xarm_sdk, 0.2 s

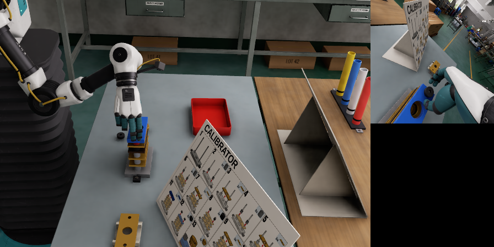R 445 -392 969, 0 0 -100, 9 -100 0, 42, tips 15 18 124, 24 75 125, 7 75 125, -10 40 66, -22 39 59. Base. Camera 498 -1347 1683, 8 81 -58, 100 -8 3
arm.set_servo_cartesian([444.7, -392.4, 969.2, -180.0, -0.1, 5.0])
arm.set_gripper_position(375)
arm.move_thumb(15.0, 17.9, 124.2)
arm.move_index(23.5, 75.1, 125.3)
arm.move_middle(6.6, 75.4, 125.4)
arm.move_ring(-9.6, 40.4, 65.9)
arm.move_little(-21.7, 38.8, 59.2)
base.move(0.0, 0.0, 0.0)

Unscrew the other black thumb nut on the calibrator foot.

arm.set_servo_cartesian([445.3, -392.1, 967.4, -179.9, -0.1, 5.0])
arm.set_gripper_position(288)
arm.move_thumb(15.0, 22.9, 124.2)
arm.move_index(23.5, 70.1, 125.3)
arm.move_middle(6.6, 70.4, 125.4)
arm.move_ring(-9.6, 40.6, 65.2)
arm.move_little(-21.6, 38.8, 59.3)
